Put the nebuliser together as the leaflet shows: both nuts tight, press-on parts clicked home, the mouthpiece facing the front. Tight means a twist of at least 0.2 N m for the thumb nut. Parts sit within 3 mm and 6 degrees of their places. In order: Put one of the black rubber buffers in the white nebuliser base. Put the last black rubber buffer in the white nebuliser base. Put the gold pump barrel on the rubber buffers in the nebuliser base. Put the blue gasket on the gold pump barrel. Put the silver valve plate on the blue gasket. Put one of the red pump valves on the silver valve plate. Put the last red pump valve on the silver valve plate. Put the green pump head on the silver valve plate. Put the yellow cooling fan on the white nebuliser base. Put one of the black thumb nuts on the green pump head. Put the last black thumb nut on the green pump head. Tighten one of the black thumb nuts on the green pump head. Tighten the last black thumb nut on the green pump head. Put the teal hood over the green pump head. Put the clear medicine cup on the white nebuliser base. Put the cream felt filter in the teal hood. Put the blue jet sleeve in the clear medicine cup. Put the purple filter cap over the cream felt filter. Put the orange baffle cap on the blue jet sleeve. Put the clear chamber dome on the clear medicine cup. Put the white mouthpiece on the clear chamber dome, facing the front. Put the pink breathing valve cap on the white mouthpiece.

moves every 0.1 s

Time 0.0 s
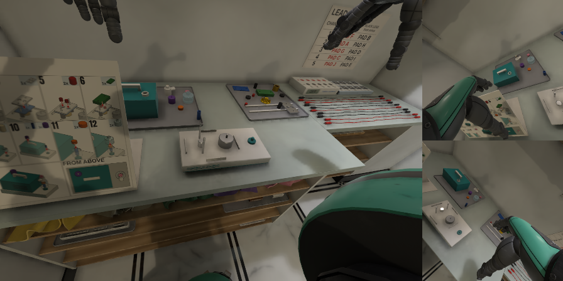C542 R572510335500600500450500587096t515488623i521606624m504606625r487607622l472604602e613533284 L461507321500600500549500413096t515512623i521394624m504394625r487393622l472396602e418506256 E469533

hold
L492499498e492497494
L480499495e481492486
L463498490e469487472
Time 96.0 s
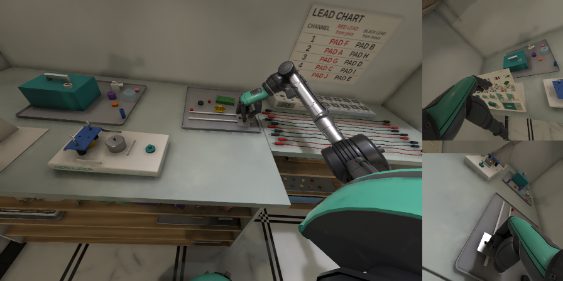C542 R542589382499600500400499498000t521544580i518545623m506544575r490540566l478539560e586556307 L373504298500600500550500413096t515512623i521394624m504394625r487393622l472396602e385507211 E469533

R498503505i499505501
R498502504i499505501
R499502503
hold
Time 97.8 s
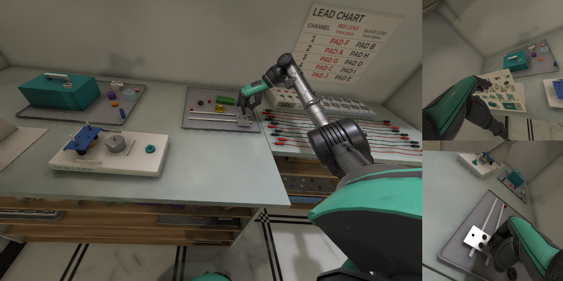C542 R543586390499600500400499498000t521544580i517548624m506544575r490540566l478539560e577551314 L373504298500600500550500413096t515512623i521394624m504394625r487393622l472396602e384507211 E469533

Rt500501509i499512503
Rt498489532i498526504
Rt495463543i498544502l501500500
Rt494445532i499542498
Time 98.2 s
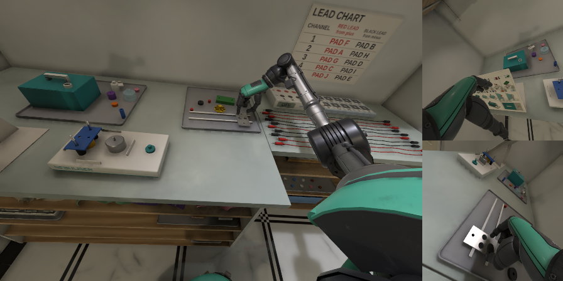C542 R543586390499600500400499498024t518525620i515582629m506544575r490540566l478539560e577551314 L373504298500600500550500413096t515512623i521394624m504394625r487393622l472396602e384507211 E469533

hold
Rt499477500i500516496
Rt500491498
hold
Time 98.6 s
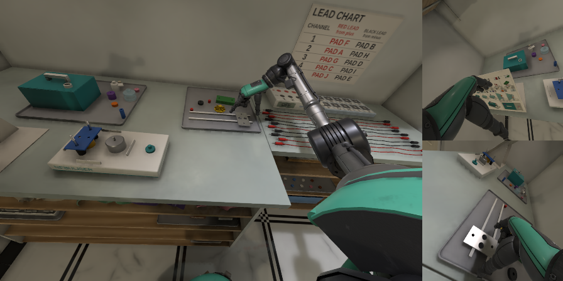C542 R543586390499600500400499498071t515489623i515605624m506544575r490540566l478538560e577551314 L373504298500600500550500413096t515512623i521394624m504394625r487393622l472396602e384507211 E469533

hold
R500499500t500505501i500496501
R500498500t500511501i500491501
R500498500500499500500t500512501i500489501
R500498499t500513500i500487500
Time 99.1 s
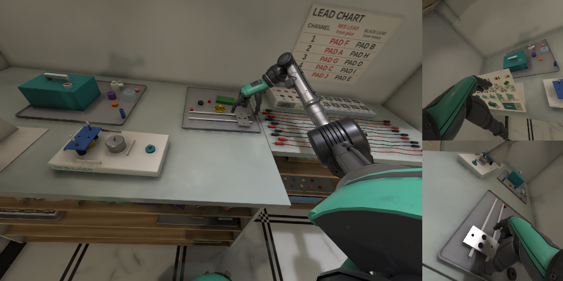C542 R543585390499600500400499497058t515498624i515596625m506544575r490540566l478538560e577550314 L373504298500600500550500413096t515512623i521394624m504394625r487393622l472396602e384507211 E469533

Rt500502500i500497500m500500499
R501499500t500507501i500492501m500500498r500500499l501501499
Rt500504500i500495500m500500499r501500500l501501500
Rt500506500i500494500l501500500
